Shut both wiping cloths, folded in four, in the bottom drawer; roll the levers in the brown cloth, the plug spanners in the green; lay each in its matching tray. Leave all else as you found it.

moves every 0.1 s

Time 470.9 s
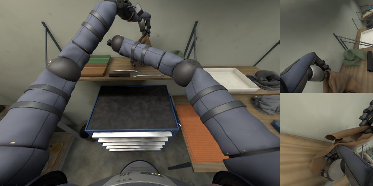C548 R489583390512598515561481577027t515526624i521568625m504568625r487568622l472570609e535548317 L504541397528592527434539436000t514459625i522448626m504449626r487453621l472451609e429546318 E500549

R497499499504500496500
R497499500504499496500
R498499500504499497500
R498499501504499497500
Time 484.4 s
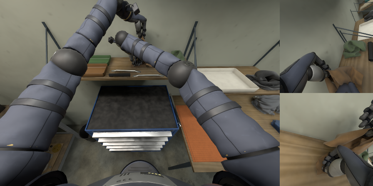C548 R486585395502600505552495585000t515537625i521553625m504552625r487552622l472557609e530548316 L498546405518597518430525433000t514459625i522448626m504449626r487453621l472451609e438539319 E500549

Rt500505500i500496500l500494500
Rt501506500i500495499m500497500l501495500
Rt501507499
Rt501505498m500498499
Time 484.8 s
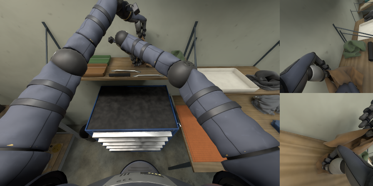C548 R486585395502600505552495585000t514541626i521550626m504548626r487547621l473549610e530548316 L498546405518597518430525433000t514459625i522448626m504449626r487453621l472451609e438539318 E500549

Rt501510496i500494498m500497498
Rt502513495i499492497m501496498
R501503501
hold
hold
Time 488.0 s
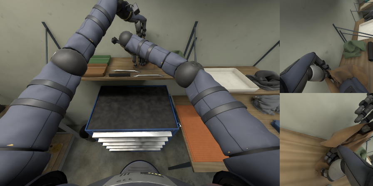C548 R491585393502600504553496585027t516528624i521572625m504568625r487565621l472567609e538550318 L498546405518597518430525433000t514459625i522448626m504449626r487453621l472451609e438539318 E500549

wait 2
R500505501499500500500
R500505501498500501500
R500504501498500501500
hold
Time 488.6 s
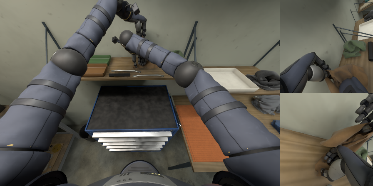C548 R491585393501600502553498585027t516528624i521572625m504568625r487565621l472567609e537549318 L498546405518597518430525433000t514459625i522448626m504449626r487453621l472451609e438539318 E500549

R499505500
hold
hold
R500504500
hold
R500505500
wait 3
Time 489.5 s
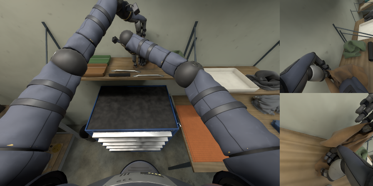C548 R491585393501600502553498585027t516528624i521572625m504568625r487565621l472567609e537549318 L498546405518597518430525433000t514459625i522448626m504449626r487453621l472451609e438539318 E500549

R499505501498500500500
R500505501497500501500
hold
hold
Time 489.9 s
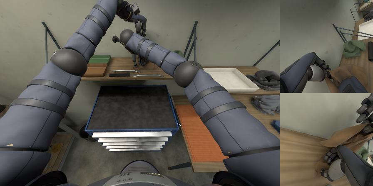C548 R491585393500600500553500585028t515527624i521572625m504568625r487565621l472567609e537549318 L498546405518597518430525433000t514459625i522448626m504449626r487453621l472451609e438539318 E500549

Ri500500501
hold
hold
Rm500499500l500499500
R500505500i500499500
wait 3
Rt500502499i500498500
R499505500500500500500t500506499i500496500m500498500
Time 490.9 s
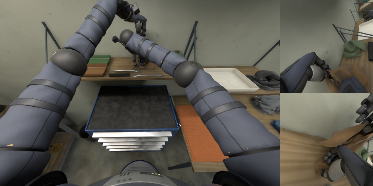C548 R491585393500600500553500585028t515526624i521571625m504567625r487564621l472566609e537549317 L498546405518597518430525433000t514459625i522448626m504449626r487453621l472451609e438539318 E500549

Rt500509498i500495499m500497500
Rr500499500
Rt500506499i500495500m500498500r500498500l500499500
Ri500496500l500498500
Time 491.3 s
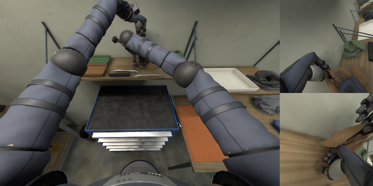C548 R491586393500600501553499585016t515535622i521568625m504564625r487563621l472566609e537549317 L498546405518597518430525433000t514459625i522448626m504449626r487453621l472451609e438539318 E500549

R499505499i500496500m500498500r500498500
Rt500502500i500496500m500498500r500498500l500498500
Rt500502500m500498500r500498500l500498500
Rt500502500i500496500m500498500r500498500l500498500
Rt500502500m500498500r500498500l500498500
Rt500503499i500496499m500498500r500498500l500498500
Ri500496499m500498500r500498500l500498500
R499504500l500498500
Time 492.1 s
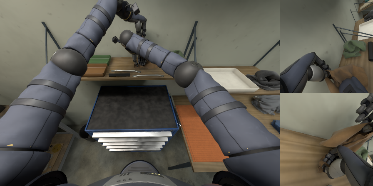C548 R491586393500600501553499585006t516540622i521562624m504559624r487559621l472561609e537549317 L498546405518597518430525433000t514459625i522448626m504449626r487453621l472451609e438539318 E500549

R499504500
hold
R499505499t500501500
Rr500499500
hold
Ri500498500m500499500l500499500
hold
Rt500501500
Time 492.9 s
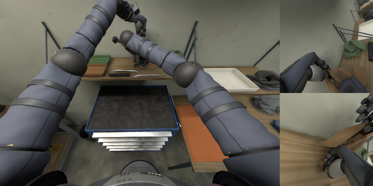C548 R491586393500600501553499585002t516541622i521560624m504557624r487556621l472559609e537549317 L498546405518597518430525433000t514459625i522448626m504449626r487453621l472451609e438539318 E500549

Rr500499500
hold
Rt500501500
Rt501504499i500497500m500499500
Rt501511496i500494499m500497499l501499500
Rt501512495i500493498m500496499
Ri499493498r500499500l500498500
R499504500499499500500t502510496
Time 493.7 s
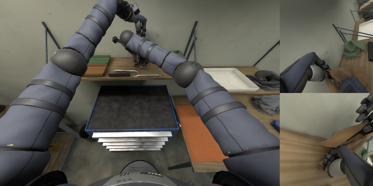C548 R491586393500600501553499585000t515545621i521558624m504555624r487555621l472557609e537549318 L498546405518597518430525433000t514459625i522448626m504449626r487453621l472451609e438539318 E500549

R501499500500497500500m500497499r500499500 L500497501
R503494500501495499500i500492498m501496499r500499500e512493501 L500494500500500499500
R507489500502494499500t502511496l500499500e517487502 L502491499
R510484500502492499500r500499500 L502489499
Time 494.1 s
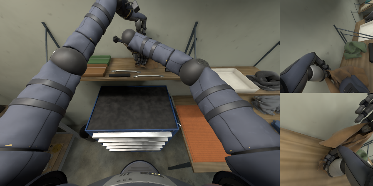C548 R493584393502600503547497588000t516545621i521558624m505555624r487554621l472556609e542548317 L498544405519597518431526433000t514459625i522448626m504449626r487453621l472451609e438539318 E500549

R512483499503490499500i499492497r500499500l500499500 L502486498501500499500
R513484498503489499500t501512495i499491497m500495498r500498500l500499500 L502485498
R515485498503489499500 L500484499501500498500
R516486498503489500500 L499485499502500498500
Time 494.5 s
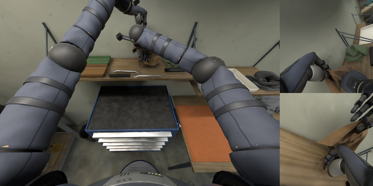C548 R499577393503600508531491595000t516545622i521558625m504554624r487552621l472555609e553546318 L498538404521596519431528433000t514459625i522448626m504449626r487453621l472451609e439535317 E500549

R516487498504489500500l501499500 L498485499502500498500
R516488497504489499500 L499485498502500498500
R516489497503489499500 L499485496503500497500
R516488497503490500500 L498486496503500497500
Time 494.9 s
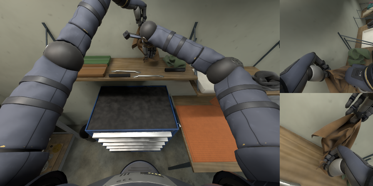C548 R506572392502599514515486598000t516545622i521558625m504554624r487552621l473554609e565545317 L498532403524594523432533434000t514459625i522448626m504449626r487453621l472451609e437534317 E500549

R515487497503490500500 L497486497502500497500
R514486498504489499500 L497485497502500497500
R514486498504489500500 L498484496503500498500
R513485497504490500500 L497485496503499498500
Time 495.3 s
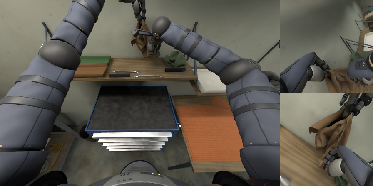C548 R512565391500598520500480598000t516545622i521558625m504554624r487552621l473554609e576545314 L497525402527592527434538436000t514459625i522448626m504449626r487453621l472451609e435533317 E500549

R513484496505490501500 L496486496503499497500
R513483496506490501500 L495487496503499497500
R513483497506490502500 L494486495503499497500
R512482497506490502500 L494486494502499497500
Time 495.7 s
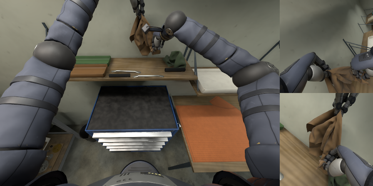C548 R517558390494596528485471595000t516545622i521558625m504554624r487552621l473554609e585545310 L495519401531590531437544436000t514459625i522448626m504449626r487453621l472451609e431533317 E500549

R513482497506491502500 L493487495502499497500
R512481497505491501500 L492488495503499497500
R511480497505490501500 L490488494503498497500
R510479498506490502500 L490489493503498497500
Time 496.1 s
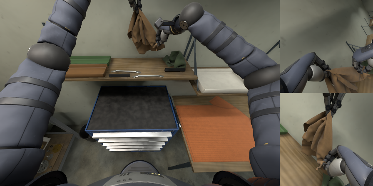C548 R522549389488593535473463589000t516545622i521558625m504554624r487552621l473554609e593545306 L492514398534587536440549437000t514459625i522448626m504449626r487453621l472451609e426534316 E500549

R510479498506490502500 L490489493503499497500
R510479497506491502500 L490490492503499497500
R510478496507491503500 L490492492503498497500e483503497
R509477495507492504500 L490493491503498497500
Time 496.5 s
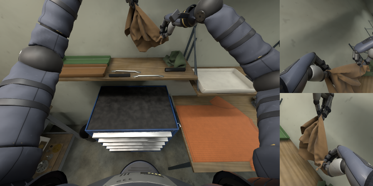C548 R526539388480588542462453580000t516545622i521558625m504554624r487552621l473554609e598545302 L487510396537584541444555438000t514459625i522448626m504449626r487453621l472451609e420536316 E500549

R509475495507492504500 L490493490502498498500
R508472494507492504500 L490494489502498498500
R507474494506493504500 L491495490502499498500
R505476495505493503500 L492496491502499498500
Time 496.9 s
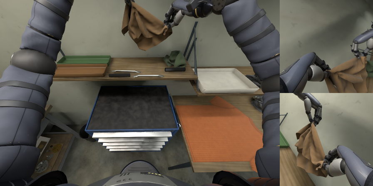C548 R528528386470583547457444571000t516545622i521558625m504554624r487552621l473554609e602545300 L484507391538581544447558438000t514459625i522448626m504449626r487453621l472451609e414538314 E500549

R504481496505495502500e504496496 L494497493502499498500
R503486497504496502500e504496496 L495499495
R502492498 L497499498
hold
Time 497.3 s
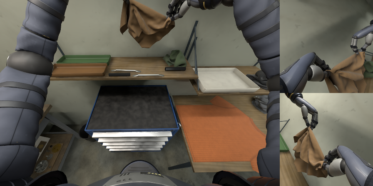C548 R529521385466580549455440566000t516545622i521558625m504554624r487552621l473554609e603543298 L482505390539580546449560439000t514459625i522448626m504449626r487453621l472451609e411538314 E500549

hold
hold
hold
hold
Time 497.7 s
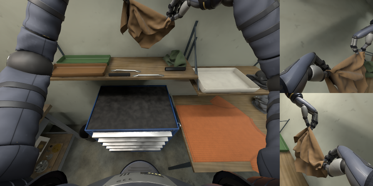C548 R529521385466580549455440566000t516545622i521558625m504554624r487552621l473554609e603543298 L482505390539580546449560439000t514459625i522448626m504449626r487453621l472451609e411538314 E500549

hold
hold
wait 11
R499498494 L499500493
R498496488 L498501485
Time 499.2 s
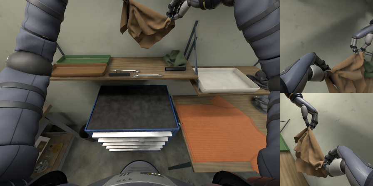C548 R529521383466580549455440566000t516545622i521558625m504554624r487552621l473554609e603543298 L482506388539580546449560439000t514459625i522448626m504449626r487453621l472451609e410539313 E500549

R496494481499499500500 L497501477500500501500
R495493476499499499500 L496500471499500501500
R495494471499498499500 L496501466499500501500
R494495469499498499500 L496503464499500501500e481502492
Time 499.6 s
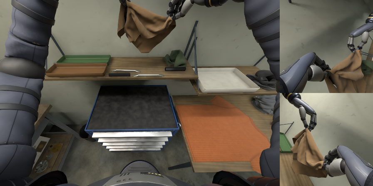C548 R527519373466581548453441566000t516545622i521558625m504554624r487552621l473554609e606542295 L480506375538581545448559438000t514459625i522448626m504449626r487453621l472451609e404541311 E500549

R494496469498498499500 L497504464498500501500
R494497470 L497505465498500501500
R494499470498498499500 L497506465498501502500
R494500470498498498500 L496507465497501503500
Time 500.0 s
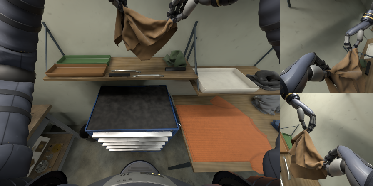C548 R524518360466583545450444566000t516545622i521558625m504554624r487552621l473554609e610541292 L479509360536583543447556437000t514459625i522448626m504449626r487453621l472451609e397542308 E500549

R494502470497498498500 L495511466497500503500
R494505470497498498500 L496514467497500502500
R494508471497498497500 L496517468497500502500
R495509473497498497500 L496520470496500503500
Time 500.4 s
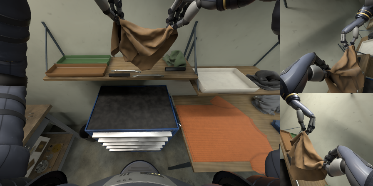C548 R522521347468585541447448567000t516545622i521558625m504554624r487552621l473554609e612540289 L477516346533585540445552434000t514459625i522448626m504449626r487453621l472451609e391544305 E500549

R495512474497498498500e506497492 L496524474496501503500
R495515475496498498500 L497527478497501503500
R494519479496497498500 L497530482497500502500
R494524483497497498500 L497532485
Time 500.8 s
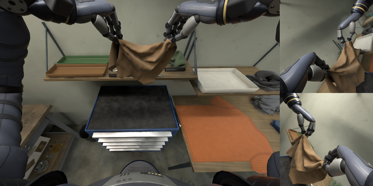C548 R519529337469588536443453567000t516545622i521558625m504554624r487552621l473554609e614540286 L475529337530588536444547433000t514459625i522448626m504449626r487453621l472451609e386549301 E500549

R494528486498497498500 L498533488498500501500
R495529489498498498500 L499534491498500502500
R495528493498498499500 L500532494
R496525496499498499500 L500529495499501501500
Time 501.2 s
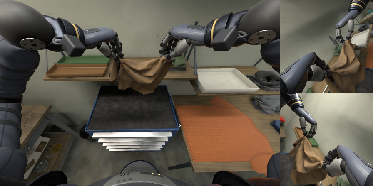C548 R517541332470590533440456566000t516545622i521558625m504554624r487552621l473554609e617545284 L475543333529589535443545432000t514459625i522448626m504449626r487453621l472451609e381557296 E500549

R497520498 L500523497498501501500
R498515499499499499500 L500517499
R499509499 L500509500
R499503499500500500500
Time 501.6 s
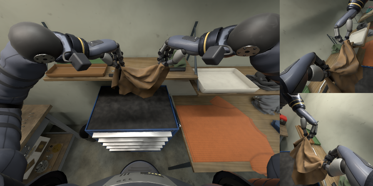C548 R517547332471590531439457566000t516545622i521558625m504554624r487552621l473554609e617548284 L475549332528590533442544431000t514459625i522448626m504449626r487453621l472451609e380561294 E500549

R500500500
hold
hold
hold
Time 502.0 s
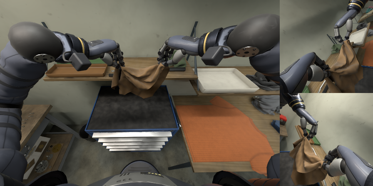C548 R517547332470590532439457566000t516545622i521558625m504554624r487552621l473554609e617548284 L475549332528590533442544431000t514459625i522448626m504449626r487453621l472451609e379561294 E500549

hold
hold
L500500500
hold
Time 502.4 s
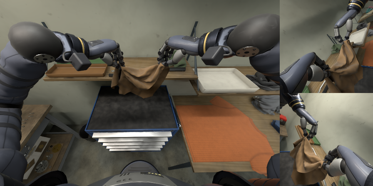C548 R517547332470590532439457566000t516545622i521558625m504554624r487552621l473554609e617548284 L475549332528590533442544431000t514459625i522448626m504449626r487453621l472451609e379561294 E500549

hold
hold
hold
L499505500t503477490i498514494m500506497r500499501l500499500
L499511501500501501500t502491495i499503498m500496499r499490502l497491501
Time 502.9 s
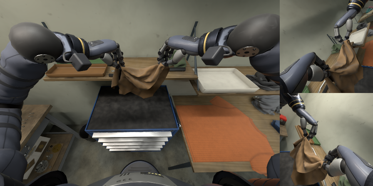C548 R517547332470590532439457566000t516545622i521558625m504554624r487552621l473554609e617548284 L475549332528590533442544431000t514459625i521448626m504449626r487453621l472451609e379562294 E500549

L499516502499502501500t501513500i500485501m500482501r498478502l498478501
L498520503499503501500t502524500i500477500m500478501r500471501l499474500e493508490
L498524504499503501500t501527500i500477499m500484499r501482499l502482499
L499525504499504501500t500516500m500489499r502492498l501490499
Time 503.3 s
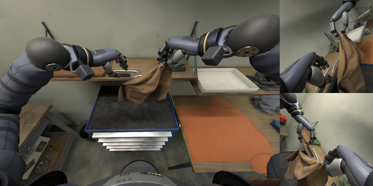C548 R516547332470590532439457566000t516545622i521558625m504554624r487552621l473554609e617548284 L474558334528591531438542433036t515479625i521427626m504428626r487426623l470425610e377566290 E500549

L501527504499505501500i500495499r501496498l502494499
L502527504500505500500t500501500
L502527505500505500500l501498500
L501526505500505500500
